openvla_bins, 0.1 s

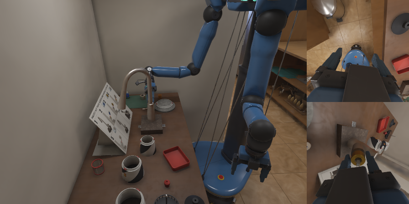R -20 -3 1245, 5 97 -24, 37 -24 -90, 48. L 373 286 724, 5 86 52, -93 -15 33, 94. Base. Camera 780, -4 -86 -51

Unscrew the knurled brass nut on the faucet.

128 128 128 128 128 128 21 128 128 128 128 128 128 255 128 128 128
